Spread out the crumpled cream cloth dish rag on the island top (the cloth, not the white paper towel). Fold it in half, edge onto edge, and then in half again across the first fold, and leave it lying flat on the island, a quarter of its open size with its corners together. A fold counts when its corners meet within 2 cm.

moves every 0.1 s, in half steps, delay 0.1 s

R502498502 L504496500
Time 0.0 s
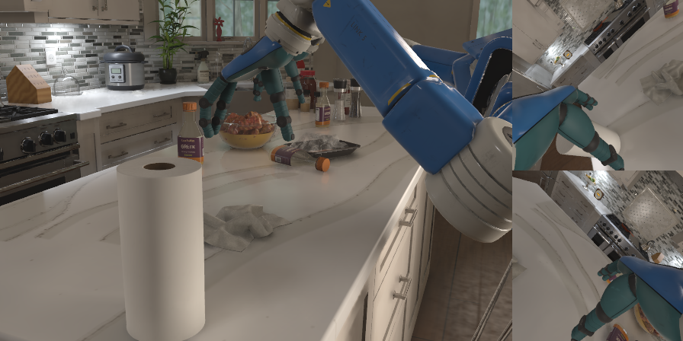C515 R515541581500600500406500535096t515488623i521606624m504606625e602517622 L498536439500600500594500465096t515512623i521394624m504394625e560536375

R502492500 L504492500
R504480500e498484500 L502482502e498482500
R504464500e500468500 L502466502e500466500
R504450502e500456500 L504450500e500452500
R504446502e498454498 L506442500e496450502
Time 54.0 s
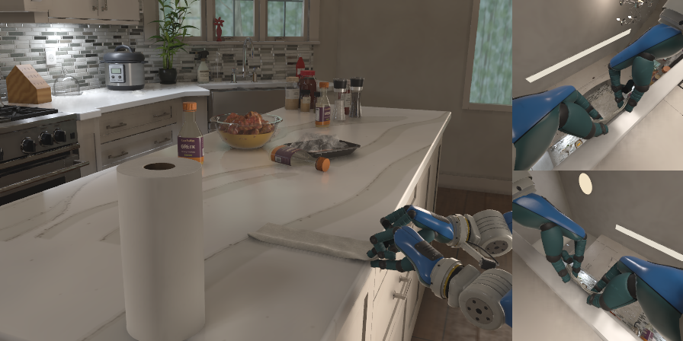C515 R562600486415553496447415497000t515539625i516555627m506544574e694574486 L556600471445553564534585460000t515460625i516444627m506456575e635574365

R500502502 Lt500493499
Rt500506498i501493498 Lt501494498i502510497m500500499
Rt501508497i502489497m501500497 Lt501493497i502512496m500500497
hold
Rt501509497m500500497 Lm500500497
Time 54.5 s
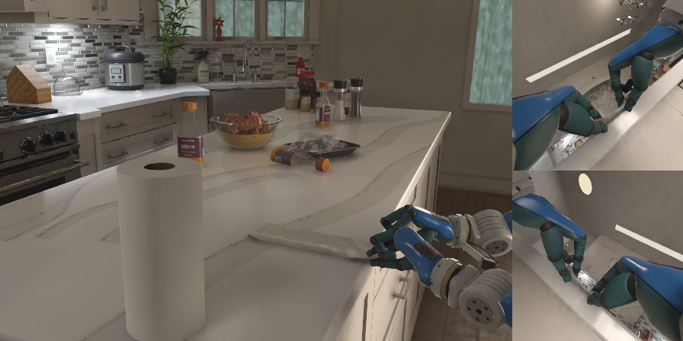C515 R562600486415553496448415497000t515539625i516554626m506544572e694574486 L555600471445553564534585460000t515459625i516444627m506456572e635574365

Rm500500497 Lm500500497
R498496502498500496500m500500497 L498494502498498496500m500500497
R494484504494500488500m500500497 L494480504494498488500m500500497
R488468506491500478500m500500497 L490464506489500480500m500500497
R482450511487500473500i501491497 L484450511487500475500
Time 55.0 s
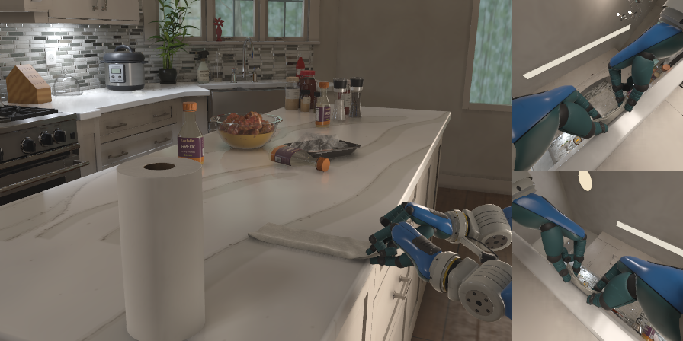C515 R561597486420559494441419500000t516538626i517552626m506544568e694575493 L555597471449560562541580457000t515460625i516445626m507456568e638574367

R477442515483500471500 L477444515485500471500
R471446517483500469500 L471446517483500467500t500493498i501509498
R467448517483500467500 L465446517483500467500
R461450520485500465500 L459450520483500467500m500500501e451530574
R457456522485500465500t500510497e394492600 L455456522483500467500e408532560
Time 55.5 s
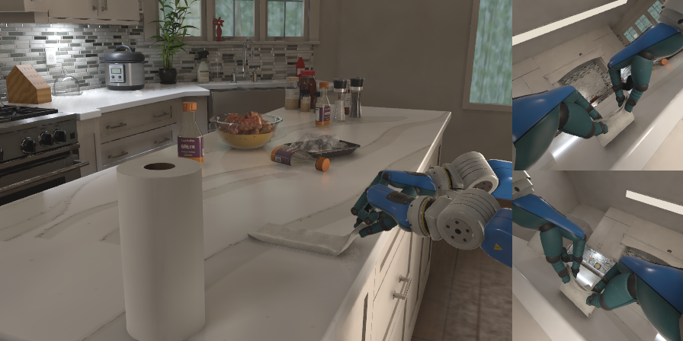C515 R554585490439578483421440511000t515537626i517552626m506544567e679577525 L548585476469579552561559447000t515460625i516446626m507456567e636579383

R449458524485500467500e387488587 L447460524483500467500e372530549
R445464526483500467500 L443464526483500467500e350520540
R441470526483500467500i501494498 L439470527483500467500e337506535
R441474528485500467500m500500501 L439474529483500467500e333488531
R439480531485500467500 L437480531483500467500e337470529
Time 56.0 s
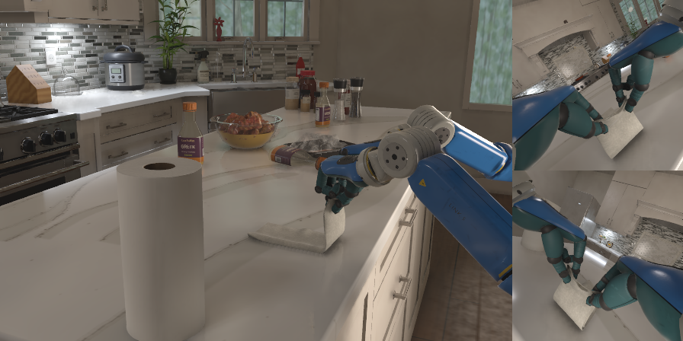C515 R540577497464589471407469518000t515537626i517551625m506544567e650572542 L533577482495592539574530440000t515460625i516446626m507456568e598583393

R439486531483500467500 L437486531483500467500e347456524
R441492528483500467500 L437492529483500467500e365446526
R443498528483500467500 L439498529483500469500e393448538
R443504528483500469500 L441504528483500469500
R447512528485500469500 L447514528485500469500t501491497i502509497
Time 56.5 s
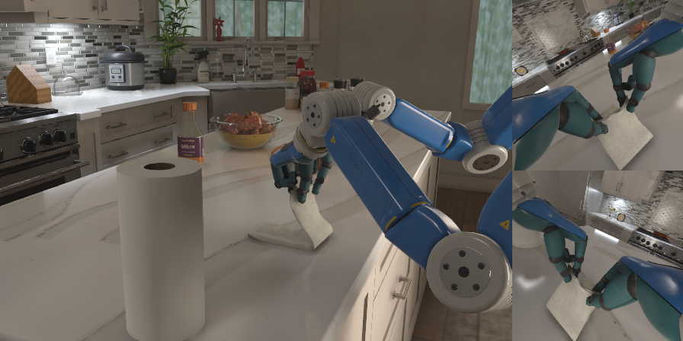C515 R525577504492590457402501520000t515537626i517551625m506544567e627563547 L518577490523594524578497438000t515460625i516446626m507456568e566570402

R451520526485500469500 L451520526485500467500m500500499
R455526522485500469500m500500501 L455526524485500467500e438444543
R461530520483500469500 L457530522483500469500e439438536
R467534515485500469500 L461534516483498471500
R473536513485500471500 L473536513485498471500
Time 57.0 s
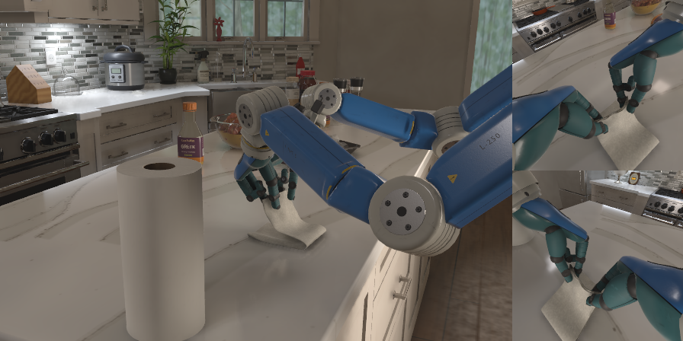C515 R515584510518581444407532517000t515536626i517551625m506544568e610555544 L506584496551586510572464441000t515460625i517446626m507456567e551556414

R480536511487500473500 L482536509487500475500e468450539
R488532506489500476500 L486532507489500478500e469450533
R492528504491500480500 L488528502489498482500e477454535
R496524502493502484500 L494522502491498484500
R498514502496502490500 L498516500496500488500t500493498i501508498
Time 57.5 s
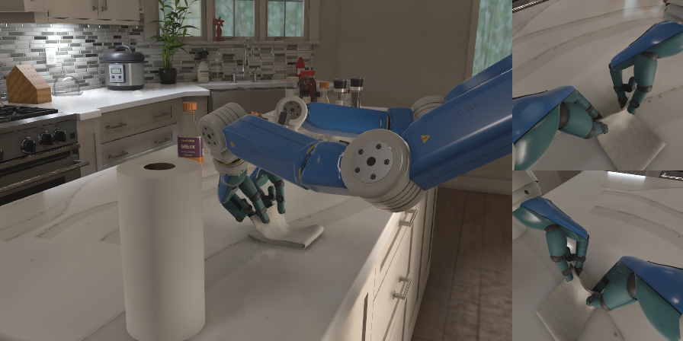C515 R511593512534569436416553513000t515536626i517551625m506544568e600549539 L503592497567574502563444446000t515460625i517446626m507456567e545545424

R500506500498500496500
Lm500500501
hold
Lt500492498
hold
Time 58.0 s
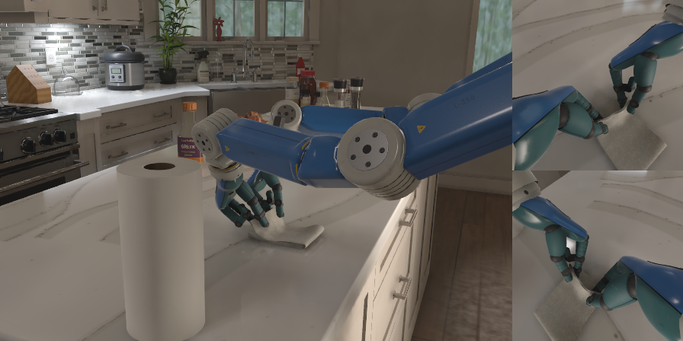C515 R511594512535568435417554512000t515536626i517551625m506544568e598548538 L503593498569572502562443446000t515461625i517446626m507456568e545543426

hold
R496496502 L500498500
R492496504 L498496500i500508498
R496494502t500505499i500500499m500500501 Lt500498499i500502499m500500502
Rt500495499i499511501m500500504 L502494496t500508499i499492500m500500504
R508492498t500488499i498520501m500500506 L508492494t500515499i499484500m500500506
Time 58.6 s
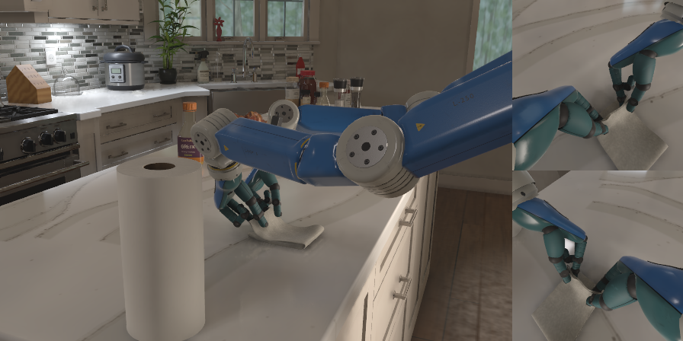C515 R510594513535568435417554512000t515536626i517552626m506544570e597547538 L502593498569572502562443446000t515462625i517446626m507456570e545543426

R510492498t500487498i498521500 L508490494t500516499i498480500
R506490500t500490499i499517499 L504490496t500511500i499488499
R498490504i500505499 L496490500500500502500t500504500
R488484508504500506500i500500499 L486484505502500508500
R482480511509498514500 L482480509507502516500
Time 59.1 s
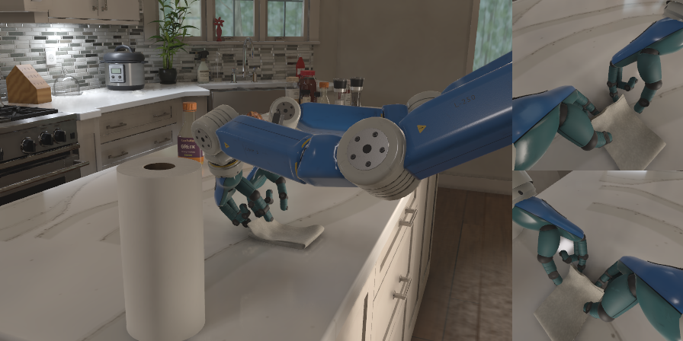C515 R509592513534569436416553513019t515523624i515571626m506544574e597547539 L501591498567574502563444446019t515477625i515429625m507456574e544543425

R488478508515492515500 L488480504505506518500
R500482502518484509500 L498484496499512518500
R504482500522480507500 L502484492495516518500
R504484500524478505500 L502484492493518518500
R506484500526476507500 L502484494493520518500
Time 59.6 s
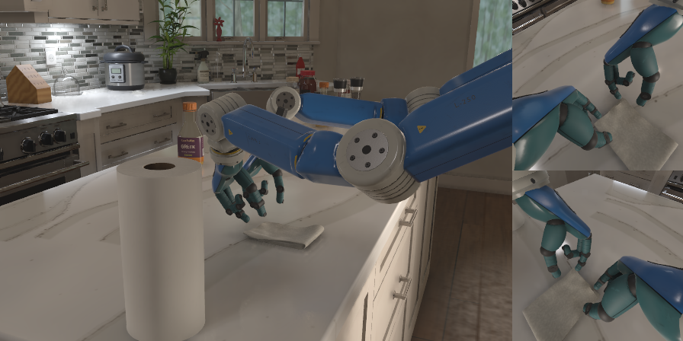C515 R508588515535581453410543509019t515523624i515570625m506544574e596544540 L499588497554584495565454439019t515477625i515429625m507456574e544543423

R506484500526476507500 L502484494493520520500
R506484500526476507500 L502484492493520520500
R508482500526476505500 L504484492493518520500
R510482500526474505500 L504484490493518520500
R510482502526474507500 L506484488493520520500
